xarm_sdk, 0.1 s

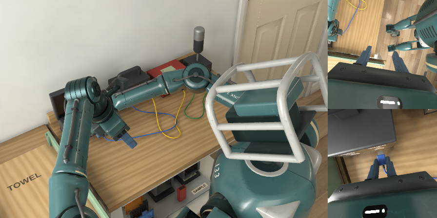R 637 -21 35, 39 -13 -91, -32 -95 0, 20. L 366 124 303, -13 -40 -91, -95 31 0, 59. Base. Camera -124 591 988, 46 -59 -66, -80 -60 -1
right.set_servo_cartesian([637.3, -20.6, 34.9, 179.7, -24.2, -18.5])
right.set_gripper_position(153)
left.set_servo_cartesian([366.3, 123.5, 303.3, 180.0, -25.1, -108.0])
left.set_gripper_position(458)
base.move(0.0, 0.0, 0.0)

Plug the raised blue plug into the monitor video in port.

right.set_servo_cartesian([640.0, -21.4, 34.9, 179.7, -24.2, -18.5])
right.set_gripper_position(2)
left.set_servo_cartesian([366.2, 123.2, 303.2, 180.0, -25.1, -108.0])
base.move(0.2, 0.0, 0.0)
